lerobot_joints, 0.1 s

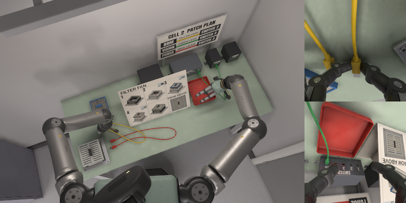R joints 95 53 -122 63 -43 33 -19, 654 -427 182, 24 39 -89, -66 73 14, 54, tips 0 -37 145, 23 103 129, 0 35 146, -23 102 129. L joints 81 28 -124 93 -64 -25 126, 499 257 21, 14 29 -95, -86 51 3, 8, tips 0 15 144, 23 -94 136, 0 -11 145, -23 -91 139. Torso joints 870. Base. Camera 86 -92 1620, 33 1 -94, -6 -100 -3
{"right_j1.pos": 94.7, "right_j2.pos": 53.4, "right_j3.pos": -122.3, "right_j4.pos": 63.0, "right_j5.pos": -42.8, "right_j6.pos": 33.3, "right_j7.pos": -18.8, "right_grip.pos": 43, "right_thumb_x.pos": 0.0, "right_thumb_y.pos": -36.8, "right_thumb_z.pos": 144.9, "right_index_x.pos": 23.0, "right_index_y.pos": 102.7, "right_index_z.pos": 129.1, "right_middle_x.pos": 0.0, "right_middle_y.pos": 35.2, "right_middle_z.pos": 146.1, "right_ring_x.pos": -23.0, "right_ring_y.pos": 102.3, "right_ring_z.pos": 129.3, "left_j1.pos": 80.6, "left_j2.pos": 28.3, "left_j3.pos": -124.3, "left_j4.pos": 92.6, "left_j5.pos": -63.8, "left_j6.pos": -24.9, "left_j7.pos": 126.2, "left_grip.pos": 7, "left_thumb_x.pos": 0.0, "left_thumb_y.pos": 15.5, "left_thumb_z.pos": 144.3, "left_index_x.pos": 23.0, "left_index_y.pos": -94.1, "left_index_z.pos": 136.1, "left_middle_x.pos": 0.0, "left_middle_y.pos": -10.6, "left_middle_z.pos": 145.0, "left_ring_x.pos": -23.0, "left_ring_y.pos": -91.1, "left_ring_z.pos": 138.6, "t1.pos": 869.7, "forward.pos": 0.0, "left.pos": 0.0, "turn_left.pos": 0.0}

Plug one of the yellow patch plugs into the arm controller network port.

{"right_j1.pos": 94.8, "right_j2.pos": 53.6, "right_j3.pos": -122.3, "right_j4.pos": 63.4, "right_j5.pos": -42.9, "right_j6.pos": 33.2, "right_j7.pos": -18.8, "right_grip.pos": 43, "right_thumb_x.pos": 0.0, "right_thumb_y.pos": -36.7, "right_thumb_z.pos": 144.9, "right_index_x.pos": 23.0, "right_index_y.pos": 102.6, "right_index_z.pos": 129.2, "right_middle_x.pos": 0.0, "right_middle_y.pos": 35.5, "right_middle_z.pos": 146.2, "right_ring_x.pos": -23.0, "right_ring_y.pos": 102.4, "right_ring_z.pos": 129.2, "left_j1.pos": 82.2, "left_j2.pos": 29.5, "left_j3.pos": -123.5, "left_j4.pos": 95.3, "left_j5.pos": -65.7, "left_j6.pos": -24.8, "left_j7.pos": 127.4, "left_grip.pos": 0, "left_thumb_x.pos": 0.0, "left_thumb_y.pos": -0.5, "left_thumb_z.pos": 137.3, "left_index_x.pos": 23.0, "left_index_y.pos": -87.1, "left_index_z.pos": 140.1, "left_middle_x.pos": 0.0, "left_middle_y.pos": 10.4, "left_middle_z.pos": 135.0, "left_ring_x.pos": -23.0, "left_ring_y.pos": -89.1, "left_ring_z.pos": 139.6, "t1.pos": 869.9, "forward.pos": 0.0, "left.pos": 0.1, "turn_left.pos": 0.0}
